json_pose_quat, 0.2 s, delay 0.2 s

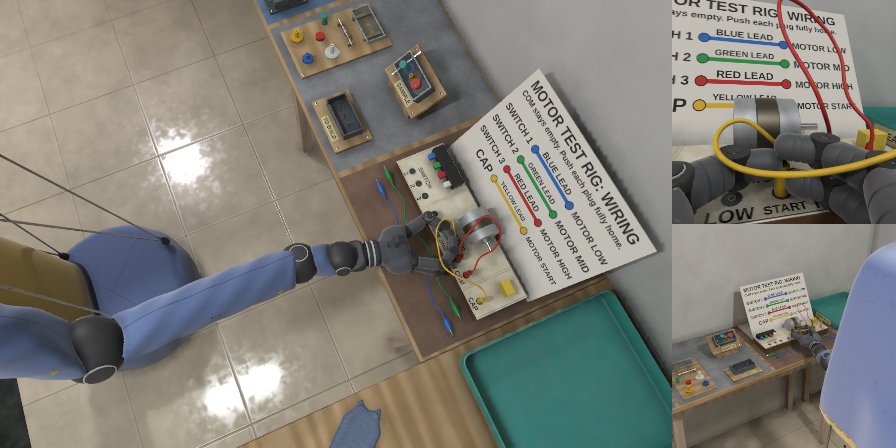R 1006 -406 65, 97 -23 -4, -23 -97 -1, 0, tips 0 -13 159, 15 2 159, -15 12 160. Base. Camera 654 -548 1081, 11 27 -96, 92 -39 0
{"arm": {"position": [1.006, -0.406, 0.065], "rotation": [0.080, 0.715, -0.086, 0.690], "gripper": 0.000, "thumb": [0.000, -0.013, 0.159], "index": [0.015, 0.002, 0.159], "middle": [-0.015, 0.012, 0.160]}, "base": [0.000, 0.000, 0.000]}

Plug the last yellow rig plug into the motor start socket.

{"arm": {"position": [1.005, -0.406, 0.051], "rotation": [0.080, 0.717, -0.087, 0.687], "thumb": [0.000, 0.002, 0.149], "index": [0.015, -0.007, 0.153], "middle": [-0.015, -0.001, 0.153]}}
